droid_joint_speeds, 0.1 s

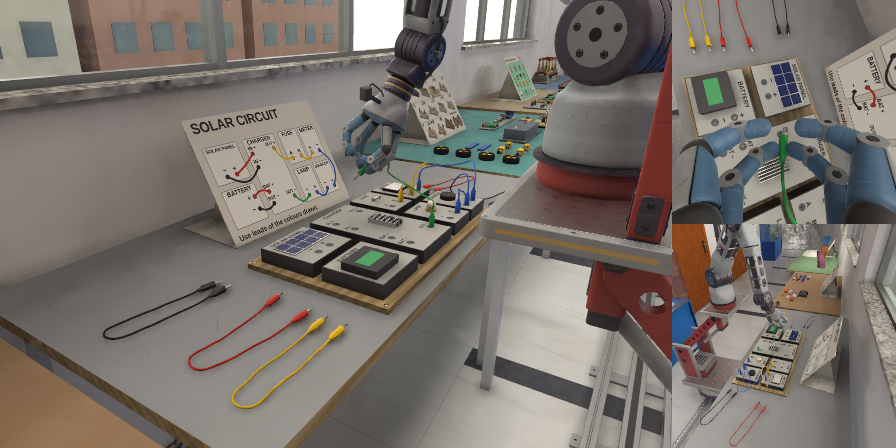R joints 25 34 133 78 30 -86, 616 -70 194, 30 40 -87, 94 -29 19, 22, tips 18 -20 130, 18 18 128, -18 10 144, -18 -13 145. Torso joints 561. Base. Camera 128 772 451, 51 -78 -37, -84 -54 -1

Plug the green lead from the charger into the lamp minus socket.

[-0.22, -0.42, 0.30, -0.12, -0.61, 0.00, 0.82, 0.000, 0.000, 0.000, 0.000, 0.000, 0.000, 0.000, 0.000, 0.000, 0.000, 0.000, 0.000, 0.000, 0.000, 0.000, 0.00]
